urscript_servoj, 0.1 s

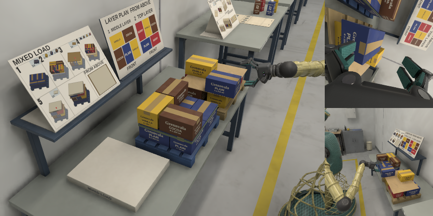R joints 44 41 116 134 -4 76 -24, 692 -43 294, 92 20 -33, 32 7 94, 112. Torso joints 608. Base. Camera 65 1311 1040, 55 -61 -56, -74 -67 0
servoj([0.7728, 0.7241, 2.0247, 2.3353, -0.0651, 1.3224, -0.4164])
rq_move(0)
set_torso([0.608])
set_base([0.000, 0.000, 0.0000])

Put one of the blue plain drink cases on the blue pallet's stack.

servoj([0.6434, 0.7433, 1.9832, 2.3051, -0.3875, 1.1888, -0.3039])
set_base([0.000, 0.000, -0.0005])
